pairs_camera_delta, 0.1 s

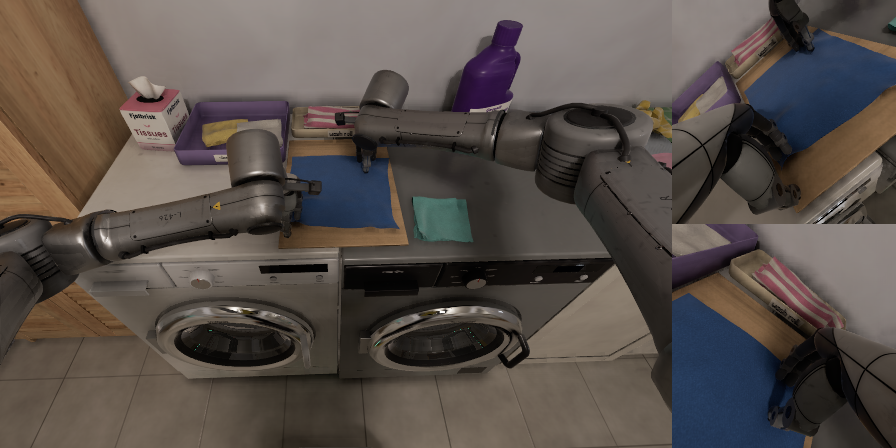R 72 -159 835, 0 75 66, -4 -66 75, 35, tips 14 26 134, 25 76 136, 7 76 135, -11 77 132. L -95 -3 684, -2 76 64, -8 64 -76, 41, tips 14 -23 134, 25 -80 135, 7 -80 135, -11 -81 132. Base. Head 0 49. Camera 553, 0 -66 -75

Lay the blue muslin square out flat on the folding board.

R: position x=+0 y=+3 z=+3 rotation rx=-0.5 ry=+0.2 rz=-0.1 grip=+3 thumb thumb_x=+0 thumb_y=+0 thumb_z=+0 index index_x=+0 index_y=+5 index_z=+0 middle middle_x=+0 middle_y=+0 middle_z=+0 ring ring_x=+0 ring_y=+0 ring_z=+0 | L: position x=+4 y=+4 z=+6 rotation rx=+0.4 ry=-0.9 rz=-1.2 grip=+1 thumb thumb_x=+0 thumb_y=+1 thumb_z=+0 index index_x=+0 index_y=+0 index_z=+0 middle middle_x=+0 middle_y=+0 middle_z=+0 ring ring_x=+0 ring_y=+1 ring_z=+0 | base forward=+0 left=+0 turn_left=+0.0
